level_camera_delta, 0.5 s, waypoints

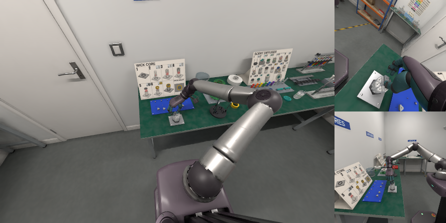R 53 635 491, -3 100 -8, -97 -5 -25, 24, tips 16 28 125, 24 66 126, 6 66 126, -10 40 65, -21 39 59. Base. Head -9 52. Camera 1518, 0 79 62, 100 0 0

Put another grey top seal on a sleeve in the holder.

R500495500500500500498t499501500i500499499m500500500r500500501l500500500
